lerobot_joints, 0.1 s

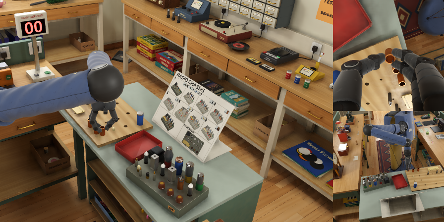R joints 28 116 -34 128 -69 17 12, 424 -632 93, 4 5 -100, -27 96 4, 12, tips 0 -18 176, 15 17 178, -15 17 178. Torso joints 606. Base. Camera -1025 -982 1127, 85 3 -53, 8 -99 6
{"j1.pos": 28.0, "j2.pos": 115.8, "j3.pos": -34.2, "j4.pos": 127.8, "j5.pos": -69.0, "j6.pos": 16.9, "j7.pos": 12.2, "grip.pos": 8, "thumb_x.pos": 0.0, "thumb_y.pos": -17.8, "thumb_z.pos": 176.0, "index_x.pos": 15.2, "index_y.pos": 16.5, "index_z.pos": 177.5, "middle_x.pos": -15.2, "middle_y.pos": 17.5, "middle_z.pos": 177.8, "t1.pos": 606.4, "forward.pos": 0.0, "left.pos": 0.0, "turn_left.pos": 0.0}

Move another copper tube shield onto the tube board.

{"j1.pos": 27.9, "j2.pos": 115.5, "j3.pos": -34.6, "j4.pos": 127.7, "j5.pos": -68.7, "j6.pos": 16.8, "j7.pos": 12.2, "grip.pos": 0, "thumb_x.pos": 0.0, "thumb_y.pos": -7.5, "thumb_z.pos": 172.0, "index_x.pos": 15.2, "index_y.pos": 9.2, "index_z.pos": 174.8, "middle_x.pos": -15.2, "middle_y.pos": 8.8, "middle_z.pos": 174.8, "t1.pos": 606.4, "forward.pos": 0.0, "left.pos": 0.0, "turn_left.pos": 0.0}
